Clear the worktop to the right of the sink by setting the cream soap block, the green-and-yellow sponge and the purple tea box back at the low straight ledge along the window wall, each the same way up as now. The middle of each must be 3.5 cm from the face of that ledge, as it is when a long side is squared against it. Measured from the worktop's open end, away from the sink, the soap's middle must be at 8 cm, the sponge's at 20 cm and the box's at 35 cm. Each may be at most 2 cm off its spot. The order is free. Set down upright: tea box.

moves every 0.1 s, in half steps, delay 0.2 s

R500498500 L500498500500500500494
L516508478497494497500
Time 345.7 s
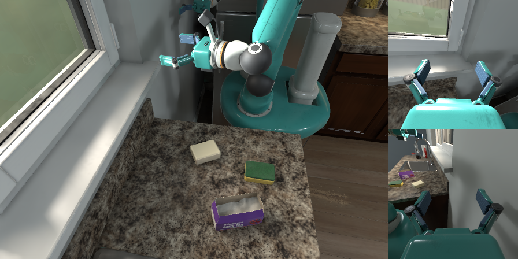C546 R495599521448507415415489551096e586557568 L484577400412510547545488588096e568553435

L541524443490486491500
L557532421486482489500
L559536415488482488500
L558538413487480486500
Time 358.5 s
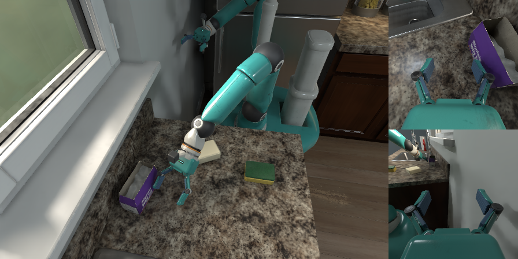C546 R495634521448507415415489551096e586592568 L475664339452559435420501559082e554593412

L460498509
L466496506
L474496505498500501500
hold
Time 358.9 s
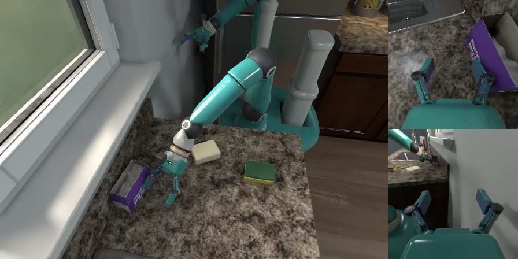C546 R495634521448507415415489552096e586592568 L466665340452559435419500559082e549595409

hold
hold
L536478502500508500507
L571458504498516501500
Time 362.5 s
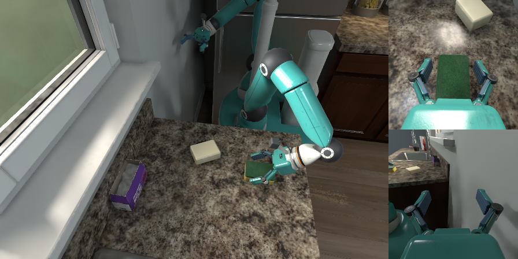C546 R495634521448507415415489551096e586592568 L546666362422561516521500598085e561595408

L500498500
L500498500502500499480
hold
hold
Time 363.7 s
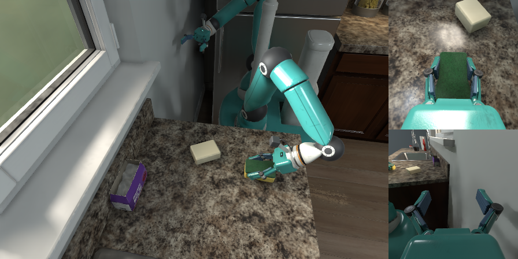C546 R495634521448507415415489551096e586592568 L546663362423561517521500598052e560594408

L500496500
hold
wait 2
L484470503500492500500
L465446504499482498500
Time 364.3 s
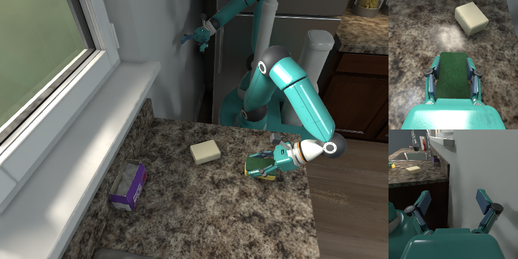C546 R495634521448507415415489551096e586592568 L545660362423561517521500598052e560594409

L448454510499474498500
L437478510500468500500
L432492508500466500500
L430494509500466500500
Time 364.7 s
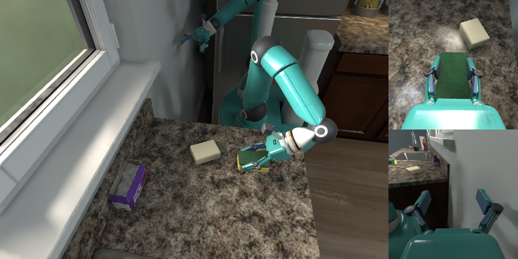C546 R495634521448507415415489552096e586592568 L535653363422562502503500600052e554590423

L430494504500466500500
L429494498498464501500
L429494492497464503500
L426494491496466506500
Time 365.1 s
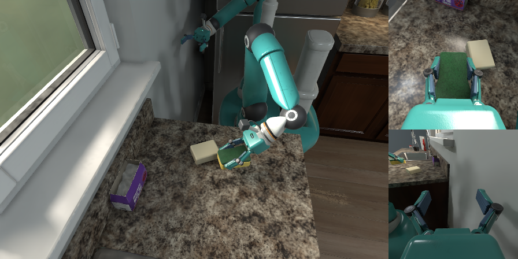C546 R495634521448507415415489552096e586592568 L522652365423562485481500598052e553588436

L429496492496470506500
L432496495494472507500
L435496500494472507500
L441498504496474506500
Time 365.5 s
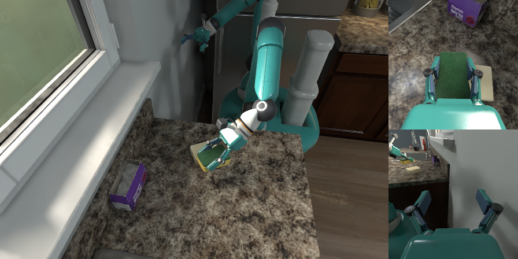C546 R495634521448507415415489551096e586592568 L504652363427558464456501590052e568587445

L457498506500482504500
L472500506501488502500
L481500506500490500500
L481496506498492501500
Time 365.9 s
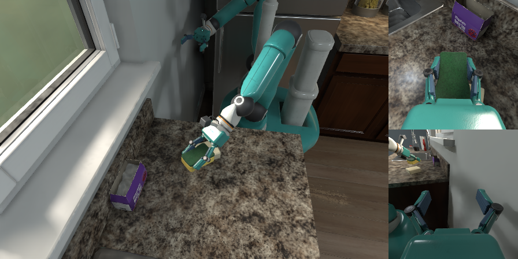C546 R495634521448507415415489551096e586592568 L495652364431555453444500583052e576588441

L478492505497492503500
L477496508500490500500
L468502516503484497500
L454504524507476495500
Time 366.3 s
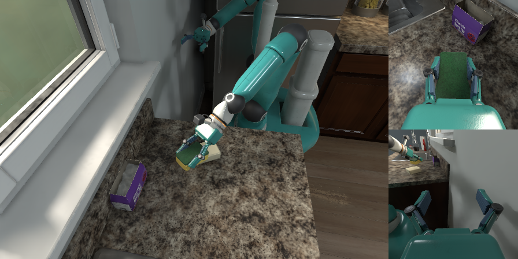C546 R495634521448507415415489551096e586592568 L490652365434554448438500579052e579589436

L447506530508472494500
L446504530507468495500
L447502530504466494500
L448504525503466497500
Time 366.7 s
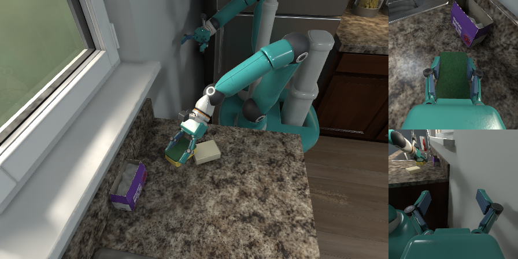C546 R495634521448507415415489551096e586592568 L481654371446559440425499566052e578590423

L445506520502468499500
L447510514500470500500
L459524511498476501500
L475534507498486501500
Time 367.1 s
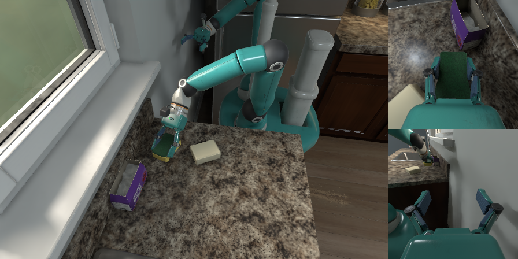C546 R495634521448507415415489552096e586592568 L469656376464562430411500546052e559592415

L487538501500494500500
L497536499
L502532499
L502524499
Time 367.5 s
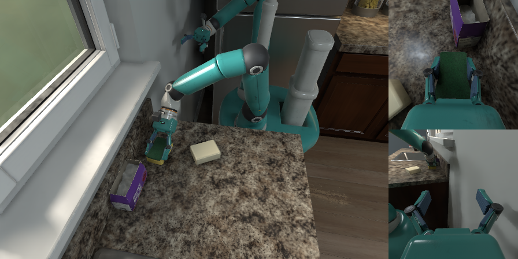C546 R495634521448507415415489552096e586592568 L464664378471562427407500537052e544594414

L500512500
hold
L501500502
hold
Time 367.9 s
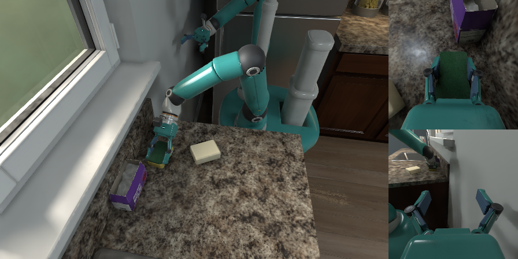C546 R495634521448507415415489551096e586592568 L464668378471561427407500537053e542595414

L500500500500500500528
hold
hold
hold
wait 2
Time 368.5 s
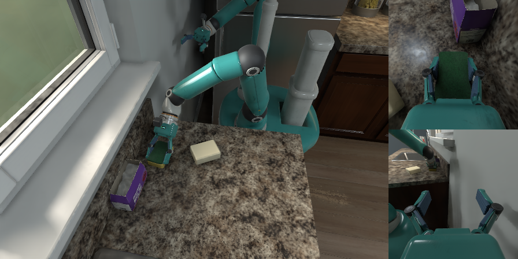C546 R495634521448507415415489551096e586592568 L464668378471561426407500537060e542595414

hold
hold
L503488501500502500500
L511456506500508500500
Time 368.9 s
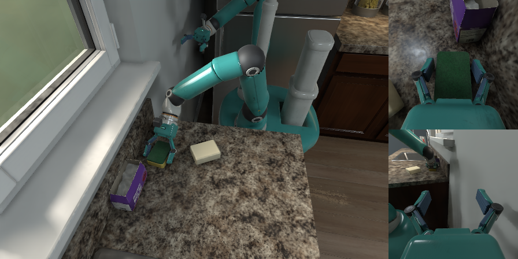C546 R495634521448507415415489551096e586592568 L464668378471561427407500537081e542595414

L525434507500518500500
L540450498504526498500
L553480488507532497500
L558494483505536498500
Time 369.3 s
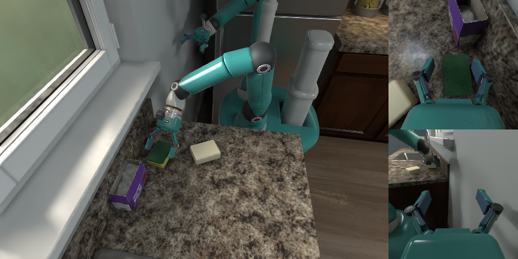C546 R495634521448507415415489551096e586592568 L469659378463562431412500548081e556592414

L559496485502536499500
L561496484498534501500
L557504486498532501500
L534530494503524497500
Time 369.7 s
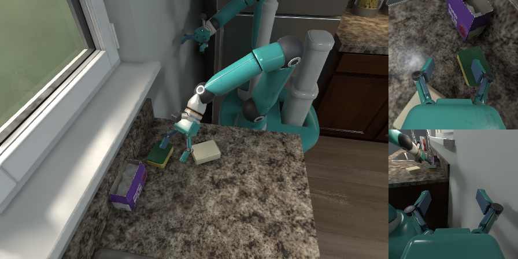C546 R495634521448507415415489551096e586592568 L482659374447563444428500569081e576591421

L506546499506516493500
L476538504506508493500
L459514507
L454500509
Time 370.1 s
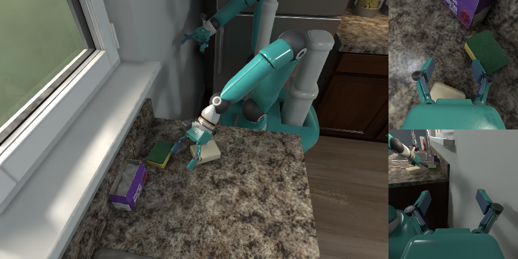C546 R495634521448507415415489551096e586592568 L484666374442567453438500578081e574590425

L458498508
L462498508
L466496506
L470496507
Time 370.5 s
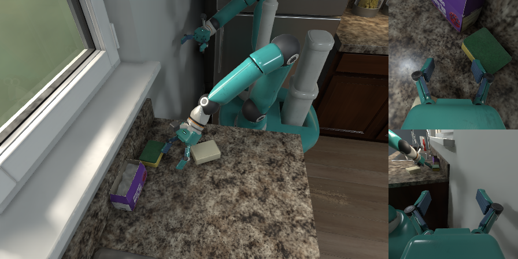C546 R495634521448507415415489552096e586592568 L476667375442567454438500578081e569590420

L474496505
L486498502
hold
L500496500
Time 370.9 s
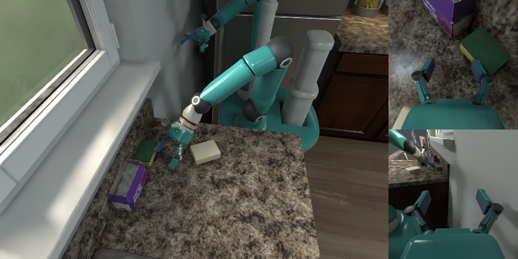C546 R495634521448507415415489552096e586592568 L469667377442567454438500578081e564591417

hold
L506492499499502503513
L534478498497506508500
L558468499494512511500
L555468502493512510500
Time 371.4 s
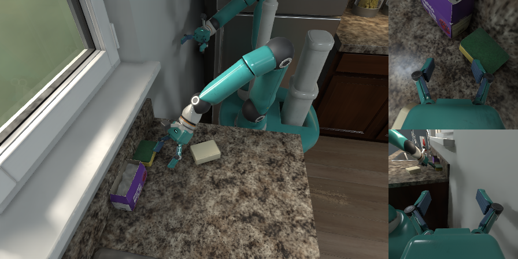C546 R495634521448507415415489551096e586592568 L471666377440566454439500579083e568590419

L535476504496510506500
L523482503500510504500
L523482503500510504500
L525478502498510505500
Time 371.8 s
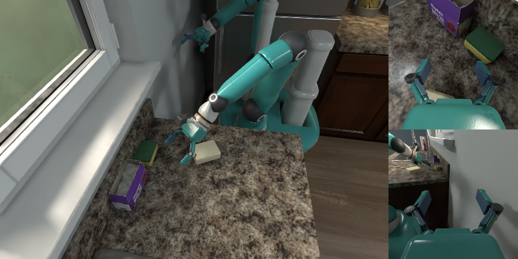C546 R495634521448507415415489551096e586592568 L480661377433560456445499583094e577590426

L526478504500512504500
L536482508501514497500
L546486510503514492500
L553486512503516488500
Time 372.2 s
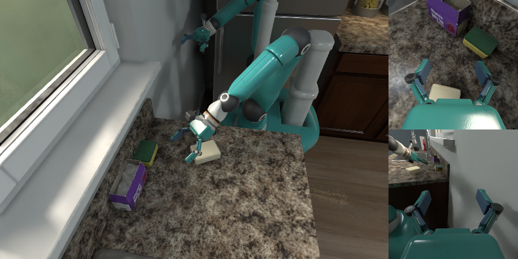C546 R495634521448507415415489551096e586592568 L486656378427557463453497588094e582589436

L557490515505518482500
L559496516506518478500
L542498510504512483500
hold
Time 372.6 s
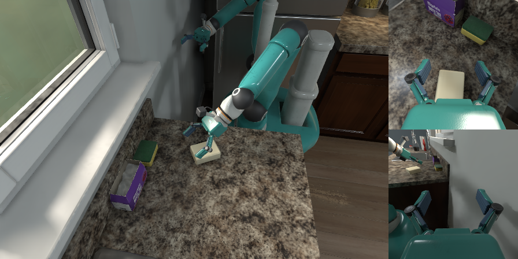C546 R495634521448507415415489552096e586592568 L498654381429566473464499593094e581589448

hold
hold
hold
hold
